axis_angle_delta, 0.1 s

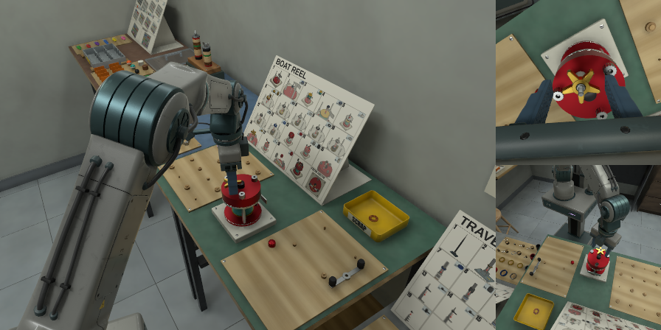R 431 439 140, 0 -1 -100, 20 98 -1, 61. Camera 266 -257 731, 23 76 -61, 94 -33 -5

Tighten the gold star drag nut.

position: 0.2 0.0 0.0; rotation: 0.02 0.02 1.00 16.5
